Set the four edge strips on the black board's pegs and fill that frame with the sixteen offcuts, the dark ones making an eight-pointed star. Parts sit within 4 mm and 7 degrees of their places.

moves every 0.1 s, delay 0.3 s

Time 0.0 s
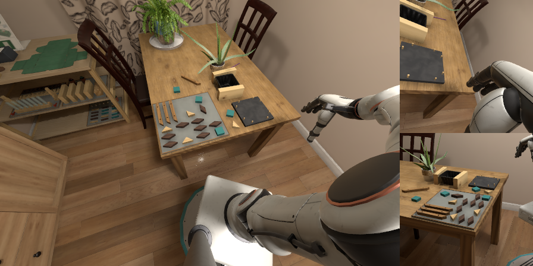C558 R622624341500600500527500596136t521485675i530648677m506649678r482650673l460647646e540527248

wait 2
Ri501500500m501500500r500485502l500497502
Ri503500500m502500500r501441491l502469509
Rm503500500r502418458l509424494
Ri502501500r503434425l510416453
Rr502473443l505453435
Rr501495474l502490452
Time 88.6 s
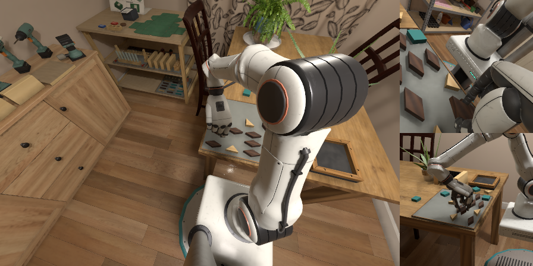C558 R529646345500600500519500402013t521543676i522592678m509563589r485560580l469559573e538535288

R555501484499487498500
R554500484499487498500
R554499484500487498500t503516496m500501500r500501499
R555499483500486498500
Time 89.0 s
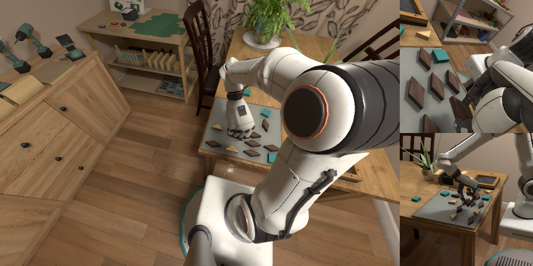C558 R550645339498600501537501407013t521543676i522592678m509563589r485560580l469559573e543531279

R554499483499486498500
R554498484499487498500
R554498484500487498500
R554498483500487498500
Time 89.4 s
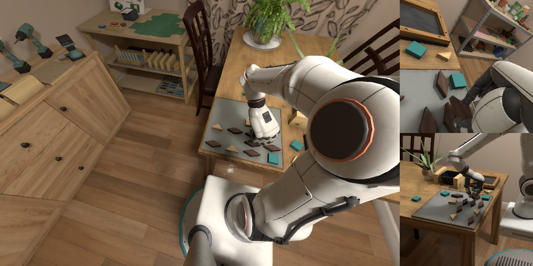C558 R573645332498600500555501417014t522543676i522592678m509564589r486561579l469559573e547528270

R554498483500487498500
R554499484500487497500
R554500484500487497500
R553499485500487497500
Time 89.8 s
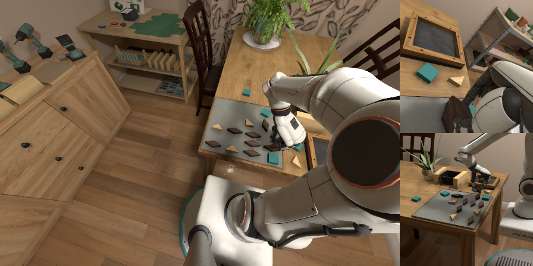C558 R596645326498600500570502429014t522543676i522592678m509564589r486561579l469559573e548527261

R554499485501487497500
R555499484501487497500
R554499484501487497500
R552499485501487497500
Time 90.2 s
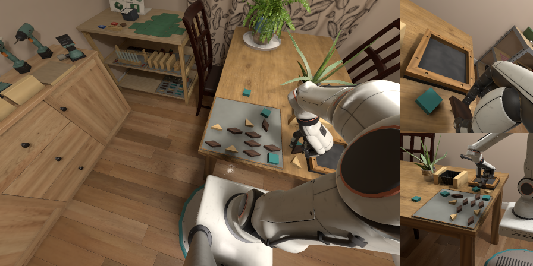C558 R620645319498600500583501444014t523543676i522592678m509564589r486561579l469559573e548527256

R549500485501487497500
R546501485501488497500t501517495
R535505488501492497500
R525508492501494497500
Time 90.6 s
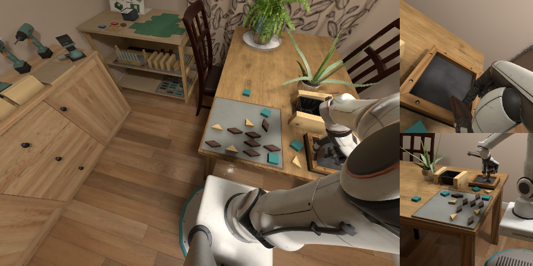C558 R643645313498600501593502462014t523543676i522592678m509564589r486561579l469559573e549527256

R512505497
R504501499
hold
hold
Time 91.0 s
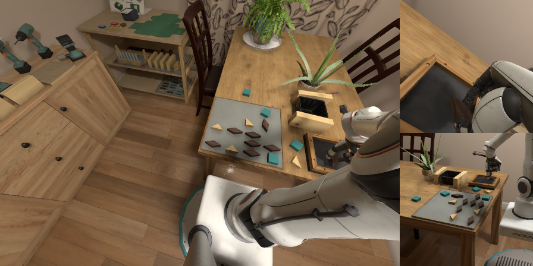C558 R656648308499600502597502474014t522543676i522592678m509564589r486561579l469559573e553527258

R500500500500500499500
hold
R500503500
R500507500499499499500
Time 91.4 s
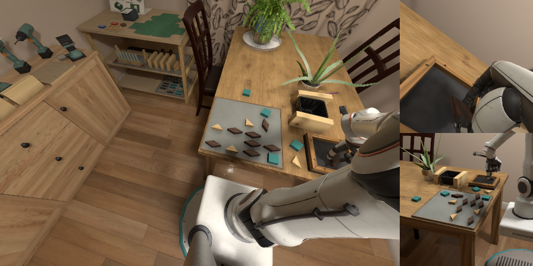C558 R657648308500600502597500474014t522543676i522592678m509564589r486561579l469559573e554527258

R500510500
R500510500
R499510499
R499509499
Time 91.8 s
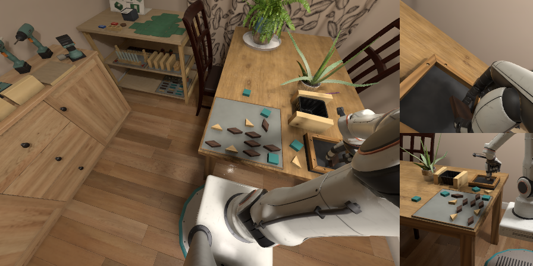C558 R657650308501600502597499475014t522543676i522592678m509564589r486561579l469559573e555527259

R500507500
R500504500
R500502500
R500501500t500512497i501487497
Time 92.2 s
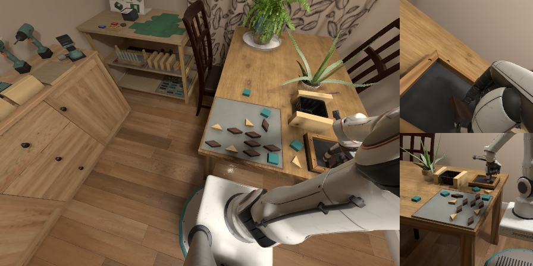C558 R657654308502600501597499475014t522543676i522592678m509564589r486561579l469559573e557528261

Rt500504499i500496499
Rt500499500i500501500
Rt500499500
R499500499500500501500t500498500i500501500
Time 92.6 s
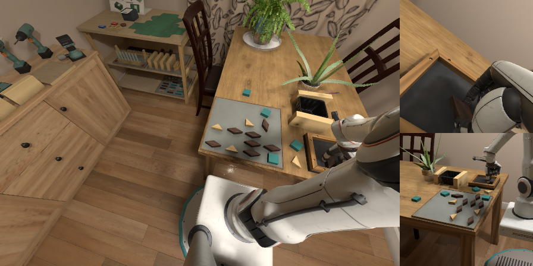C558 R657656308502600501597499475014t522543676i522592678m509564589r486561579l469559573e558528262

Ri500502500
Rt500498500
Rm500500501r500500501l500500501
R500499500t500497500m500499507r500496504l501498505
Rm500499508r500497509l500498504
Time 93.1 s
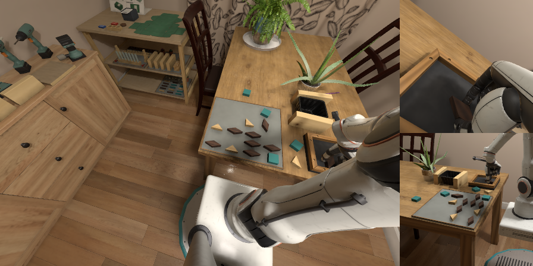C558 R657656308501600501597500475018t522540676i522595678m509564589r486561579l469559573e558528262

Rm500499506r500499506l501498508
Rm500500503r500500504
Rm500500503r500500503l501499506
Ri499500500m499500503r500500503l500500503
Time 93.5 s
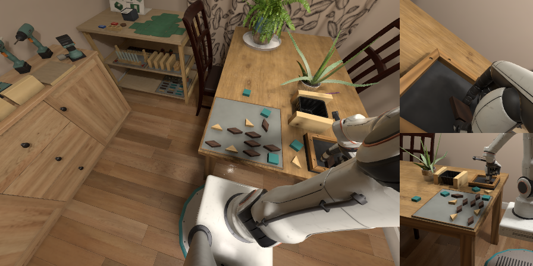C558 R657656308501600501597500475021t522537676i522596678m509563596r486557586l469557577e558528262

Rm499500503r500500503
R499500500m500500503r500500503l501500501
Rm500500503r500500503
Rm500500503
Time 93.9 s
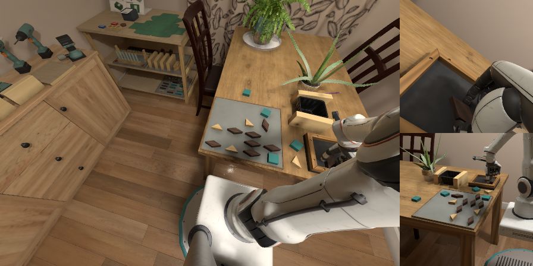C558 R657656308501600501597500475021t522537676i522596678m509563599r486557590l469556584e558528262

R499499500m500500503
Rm500500503
hold
R500494500
R500483501
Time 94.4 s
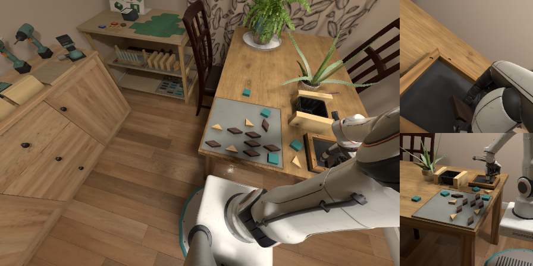C558 R656656308501600501597500475021t522537676i521597678m509562604r486557594l470556585e558528262

R491475503500502500500
R474475505500507500500
R459482508499511500500t500498501i500501500
R451492510499512501500
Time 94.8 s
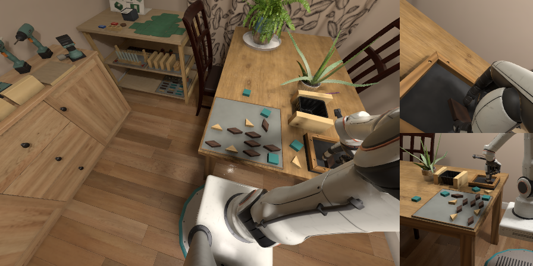C558 R656651309501600502597500474021t522537676i521597678m509562605r486557594l470556585e556528260

R447498512499513502500t500499500
R444500512499513502500
R444501512499512502500
R445501512499512503500
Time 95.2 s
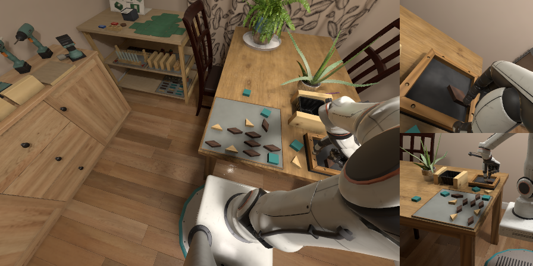C558 R639644312502600501591498459023t521535677i521598678m509562606r486557594l470556585e548527255

R445502512500513503500
R447503512500513503500
R447502511500513503500
R446500511500513503500
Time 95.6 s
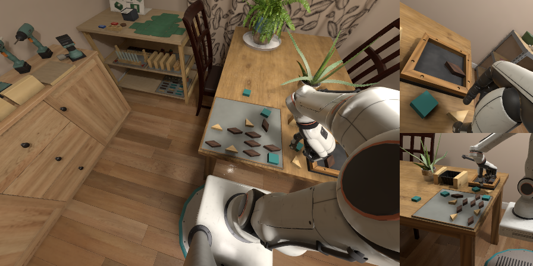C558 R617644317503600500583498444023t521535676i521598678m509562606r486557594l470556585e546527253

R446499510500513503500
R447500511500512503500
R447501511500512503500
R447501512500513503500
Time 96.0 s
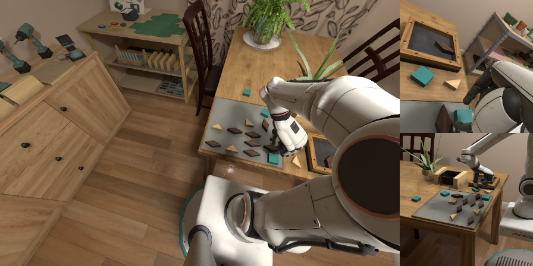C558 R591644323503600500569498427023t521535676i521598678m509562606r486557594l470556585e547527256

R447501511500513503500
R446500510500513502500
R447500509500513502500
R446501509501513502500
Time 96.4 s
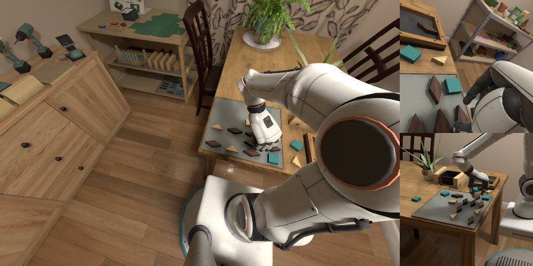C558 R568644328502600500553499415023t521535676i521598678m509562606r486557594l470556585e546527264

R446501510501513502500
R447500511500513503500
R447500511500513503500
R449502510501513502500
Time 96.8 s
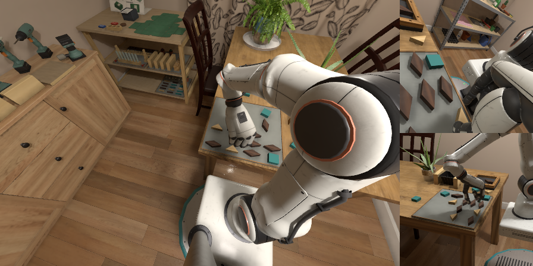C558 R545645332502600500536499407023t521535676i521598678m509562606r486557594l470556585e543529272

R458505509501510502500
R470509506501508502500
R481509503501506502500
hold
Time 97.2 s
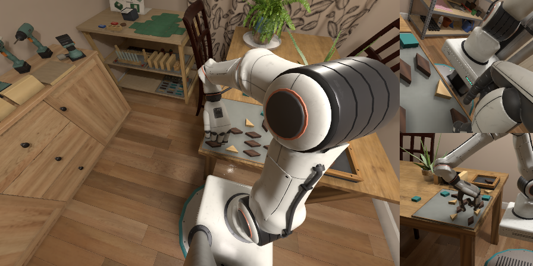C558 R523645337502600499518499402023t521535676i521598678m509562606r486557594l470556585e538532281

hold
hold
R501500500
hold
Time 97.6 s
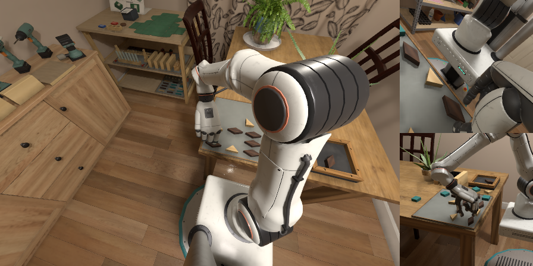C558 R516648338501600500511500401023t521535676i521598678m509562606r486557594l470556585e535534285

hold
R501500499
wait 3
R505504494
R509508490500499501500
R509511489
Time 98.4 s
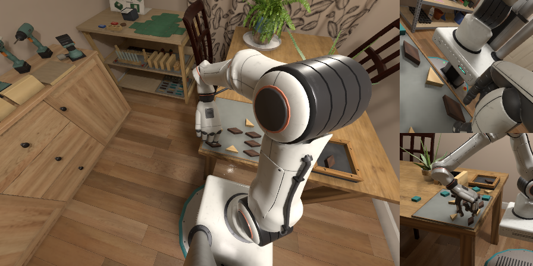C558 R516648338500600500511500401023t521535676i521598678m509562606r486557594l470556585e535534285

R507513491
R505513495
R503511497
R501509498
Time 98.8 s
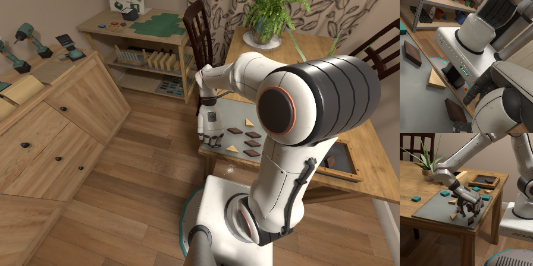C558 R518651336500600500512500401023t521535676i521598678m509562606r486557594l470556585e536533284

R501507499
R501504499
hold
hold
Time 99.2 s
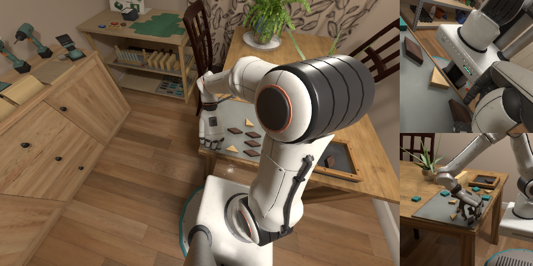C558 R519657334500600500512500401023t521535676i521598678m509562606r486557594l470556585e536534285

Rt500502500i500497500
Rt500504500i500495500
Rt500504500i500495500
Rt500504500i500495500
Rt500503500i500495500
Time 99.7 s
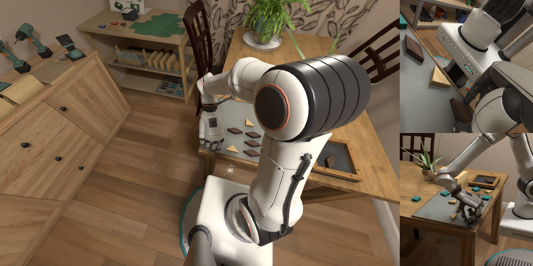C558 R519658334500600500512500401023t521535676i521598678m509562606r486557594l470556585e536534286

Rt500499500i500499500
Rt500506499i501493498m500500498r500500498l500500499
Rt501513497i502487496m500499495r500500496l500500496
R500499499t501519495i502482495r500500496l501500496
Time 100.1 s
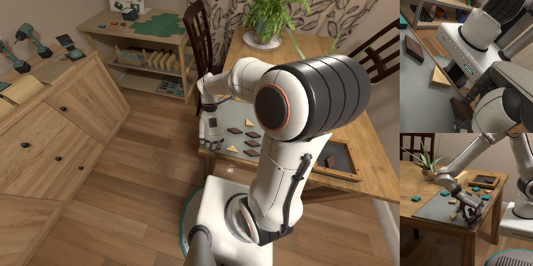C558 R519658334500600500512500401016t522540677i522592679m509562606r486557594l470556585e536534286

R500494499m500500495r500500496l501501496
R500487500t501519495i502482495m500500495r500500496l501501496
R501478500r500501496
R502473500m500500496r500501496l500501497
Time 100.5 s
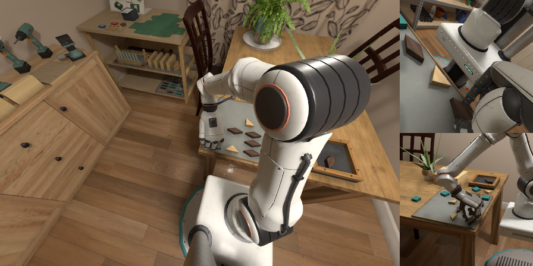C558 R519658334500600500512500401014t522541676i522590678m509562602r486557591l470556582e536534286

R501482500m500500496r500501496l500501497
R501493500m500500496r499501496l500501497
Rm500500496r499501497l500501497
hold
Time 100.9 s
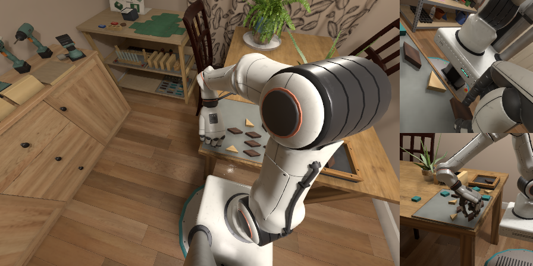C558 R519650334499600500512500401013t521541676i522590678m509562596r486558585l470557577e537532282

Rt502519495m500502498r500502498l500501498
hold
hold
R501499498
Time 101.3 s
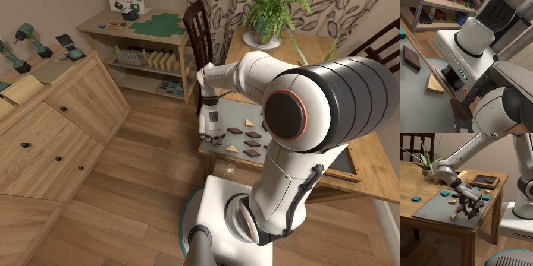C558 R519648334499600500512500401014t521541676i522590678m510562591r486559581l469559574e537532281

hold
hold
R500499500
hold
R506497498500502500500
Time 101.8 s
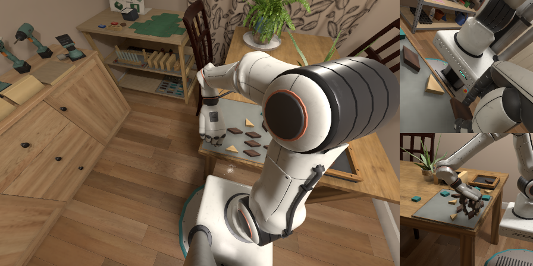C558 R519648334500600500512500401014t521541676i522590678m510564590r486560580l469559572e537532281

R516492496500504500500
R529490494500507500500
R541492492500510500500
R550496490500511500500
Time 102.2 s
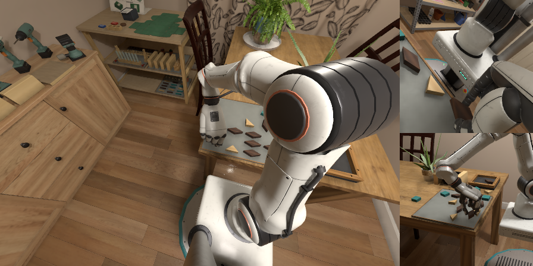C558 R521647333500600500510500401014t521541676i522590678m510564590r486560580l469559572e538532281

R555498489500512500500
R555499488499512499500
R554500487499512498500
R553500489499512498500
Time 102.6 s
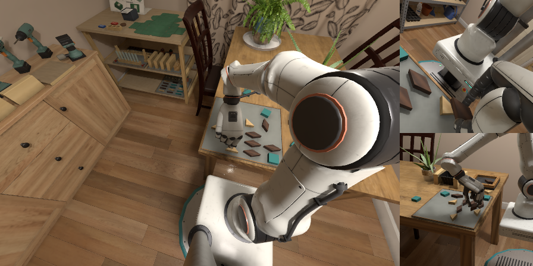C558 R539645330499600501496501400014t521541676i522590678m510564590r486560580l469559572e544530274

R555500492499512498500
R556500493500512498500
R554500491500512499500
R555500489499512498500
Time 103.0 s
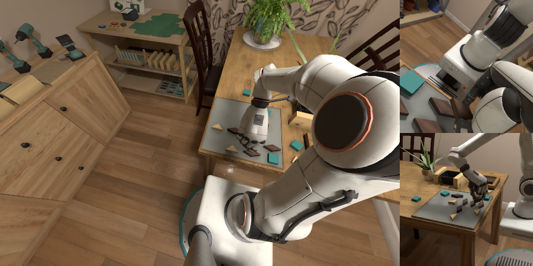C558 R563645325499600500477500403014t521541676i522590678m510564590r486560580l469559572e549529271

R554500489499511498500
R554500489500511498500
R553499489500512498500
R554499489499512498500
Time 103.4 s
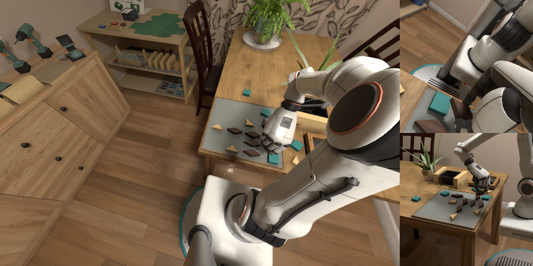C558 R583645322498600500461500408014t521541676i522590678m510564590r486560580l469559572e555530273

R555500489499512499500
R555501489500512499500
R554502491500512498500
R554501491500512498500
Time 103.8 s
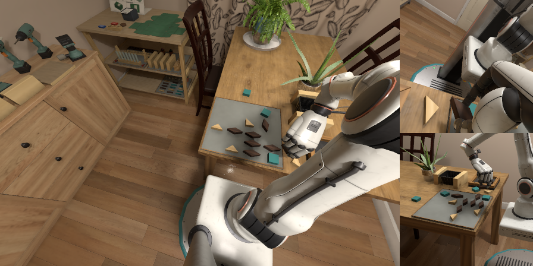C558 R610644316499600500443499418014t521541676i522590678m510564590r486560580l469559572e565532276

R555501491500511499500
R556501490500511499500
R553501491500512499500
R551501492500512498500
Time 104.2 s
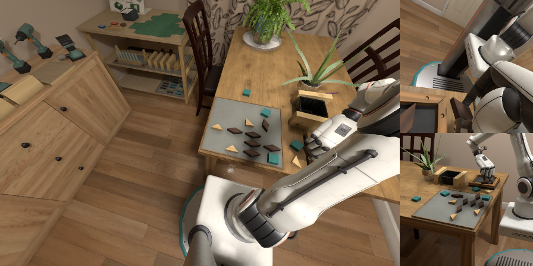C558 R633645312498600500429499430014t521541676i522590678m510564590r486560580l469559572e579538280

R550502492500511498500
R542504493500510499500
R530508495501507499500
R516508497501504498500
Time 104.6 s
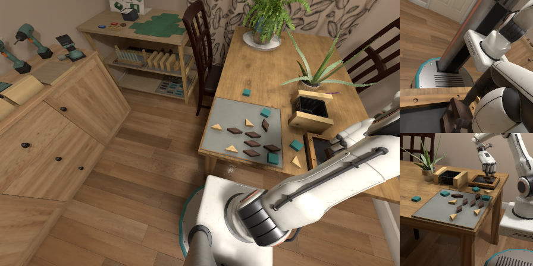C558 R656645308498600500418498443014t521541676i522590678m510564590r486560580l469559572e595548282

hold
hold
R499498501
hold
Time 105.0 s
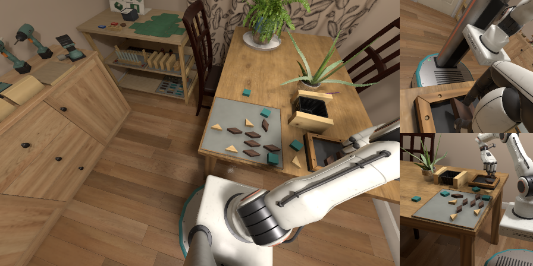C558 R667648306497600501413498452014t521541676i522590678m510564590r486560580l469559572e606557282

R499501500500499499500
R498503500500500498500
R498505500
R499507500500500499500
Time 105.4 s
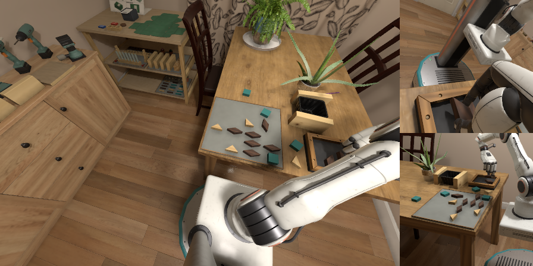C558 R667648306499600501413499452014t521541676i522590678m510564590r486560580l469559572e605557282

R499508499
R498509498
R496507498
R495504497
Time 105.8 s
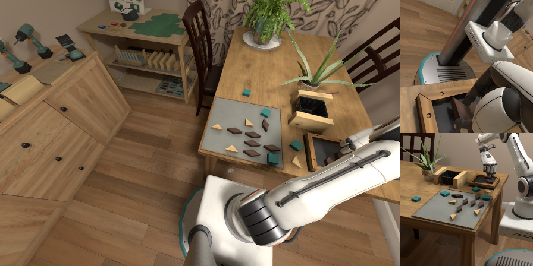C558 R667651306501600500413501451014t521541676i522590678m510564590r486560580l469559572e605557282

R495501497
R496501498
R498500499t501509498i501491498
Rt499500500i500499500
